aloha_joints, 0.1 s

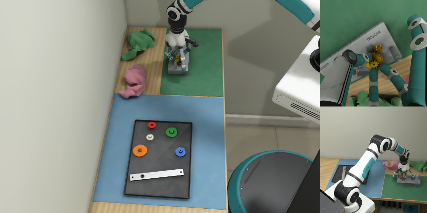R joints -4 60 79 1 41 -32, 681 42 68, 0 1 -100, 81 58 0, 23, tips 0 -19 147, 90 -29 145, 12 17 147, -11 16 147, -89 -29 145. Torso joints 808. Camera -72 1106 1307, 40 -49 -78, -80 -60 -3
[-0.064, 1.039, 1.380, 0.009, 0.723, -0.565, 0.14, 0.000, -0.019, 0.147, 0.090, -0.029, 0.145, 0.012, 0.017, 0.147, -0.011, 0.016, 0.147, -0.089, -0.029, 0.145, 0.808]

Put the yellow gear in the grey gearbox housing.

[-0.064, 1.041, 1.379, 0.010, 0.722, -0.565, 0.05, 0.000, -0.007, 0.141, 0.090, -0.029, 0.145, 0.006, 0.007, 0.142, -0.006, 0.008, 0.142, -0.089, -0.029, 0.145, 0.808]
